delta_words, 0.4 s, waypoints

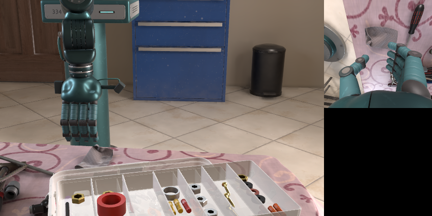R -199 382 983, 0 100 0, -6 0 -100, 46, tips 0 -33 144, 35 31 146, 12 31 146, -12 31 147, -35 31 147. Camera 886, 0 31 95, 100 0 0

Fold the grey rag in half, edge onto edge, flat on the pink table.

R right 3 down 5 near 8 tipaway 0 close 4t500503500i500497500m500497500r500497500l500496500
